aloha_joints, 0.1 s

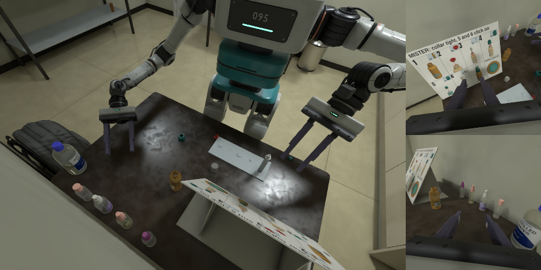R joints 1 32 7 86 -87 45 -68, 574 -322 83, 79 52 -32, 55 -83 0, 72. L joints 91 75 -89 132 -112 58 38, 481 223 251, 58 -27 -77, -43 -91 0, 40. Torso joints 365. Base. Camera 828 73 695, -58 -19 -79, -38 92 6
[1.584, 1.301, -1.546, 2.298, -1.954, 1.020, 0.671, 0.31, 0.018, 0.554, 0.117, 1.504, -1.519, 0.792, -1.188, 0.56, 0.365, 0.000, 0.000, 0.000]

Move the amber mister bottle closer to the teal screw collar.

[1.582, 1.301, -1.546, 2.298, -1.956, 1.018, 0.671, 0.31, 0.096, 0.515, 0.024, 1.459, -1.493, 0.905, -1.282, 0.56, 0.365, 0.000, 0.000, 0.000]
